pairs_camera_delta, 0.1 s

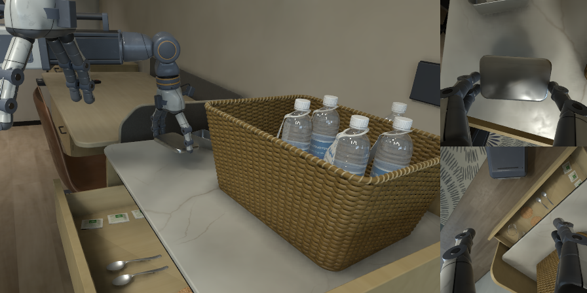R -231 -58 471, -9 93 36, 25 -33 91, 126, tips 0 -75 146, 12 74 147, -12 74 147. L -126 -21 941, 1 88 48, 70 33 -63, 112, tips 0 66 146, 12 -63 147, -12 -63 147. Camera 1300, 9 -93 -36

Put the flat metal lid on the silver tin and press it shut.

R: position x=+0 y=+0 z=+0 | L: position x=+25 y=-10 z=+39 rotation rx=+0.9 ry=-5.9 rz=-2.6 grip=-15 thumb thumb_x=+0 thumb_y=-32 thumb_z=+2 index index_x=+0 index_y=+25 index_z=+2 middle middle_x=+0 middle_y=+24 middle_z=+2
